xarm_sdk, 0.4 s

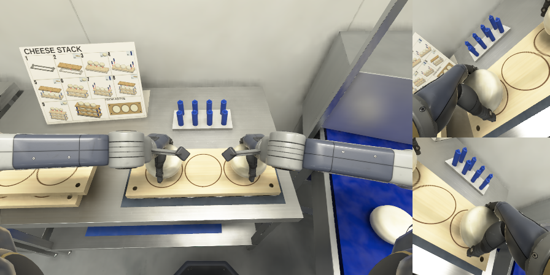R 431 -129 111, -3 -1 -100, 100 8 -3, 96, tips 17 -11 123, 21 112 120, 4 109 124, -12 104 123, -28 102 104. L 432 128 112, -4 1 -100, -99 9 4, 96, tips 16 15 122, 22 -112 121, 5 -107 126, -12 -102 123, -28 -100 104. Base. Head 0 52. Camera 111 0 637, 62 0 -79, 0 -100 0
right.set_servo_cartesian([431.3, -128.5, 111.4, -178.1, 0.2, 94.7])
right.set_gripper_position(850)
right.move_thumb(16.6, -10.8, 122.8)
right.move_index(21.4, 112.5, 120.4)
right.move_middle(4.1, 108.9, 123.8)
right.move_ring(-12.3, 104.4, 122.6)
right.move_little(-28.5, 102.0, 103.6)
left.set_servo_cartesian([431.8, 127.8, 111.8, 177.7, 0.1, -95.4])
left.set_gripper_position(850)
left.move_thumb(15.8, 14.8, 121.9)
left.move_index(21.8, -111.8, 121.2)
left.move_middle(4.9, -106.6, 125.7)
left.move_ring(-12.0, -102.3, 122.7)
left.move_little(-27.6, -100.4, 104.4)
base.move(0.0, 0.0, 0.0)
head.move(-0.1, 51.5)

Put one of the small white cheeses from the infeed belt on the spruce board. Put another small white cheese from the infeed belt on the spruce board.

right.set_servo_cartesian([434.7, -123.5, 108.1, -178.0, 0.1, 95.2])
right.set_gripper_position(814)
right.move_thumb(12.3, 4.9, 123.7)
right.move_index(19.7, 85.1, 127.2)
right.move_middle(3.7, 97.2, 124.8)
right.move_ring(-11.0, 95.4, 124.4)
right.move_little(-28.4, 102.0, 103.9)
left.set_servo_cartesian([432.4, 132.6, 108.4, 178.1, 0.1, -94.9])
left.set_gripper_position(834)
left.move_thumb(11.1, -3.2, 123.8)
left.move_index(20.3, -87.3, 127.8)
left.move_middle(5.2, -89.2, 126.6)
left.move_ring(-11.4, -96.7, 123.8)
left.move_little(-27.5, -100.3, 104.4)
head.move(0.1, 51.6)
